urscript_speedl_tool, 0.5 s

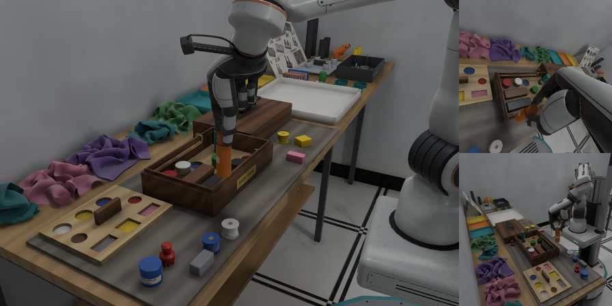R -9 334 775, 0 100 -2, -26 2 97, 9, tips 22 44 176, 23 86 178, 10 64 89, -14 60 80, -31 60 72. Camera 536, 0 44 90, 100 -1 0

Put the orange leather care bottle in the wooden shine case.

speedl(in_tool([-0.103, 0.181, -0.001, 0.00, 0.00, 0.00]), a=5)
rq_move(255)
set_thumb([0.000, 0.000, 0.000])
set_index([0.000, 0.000, 0.000])
set_middle([0.000, 0.000, 0.000])
set_ring([0.000, 0.000, 0.000])
set_little([0.000, 0.000, 0.000])
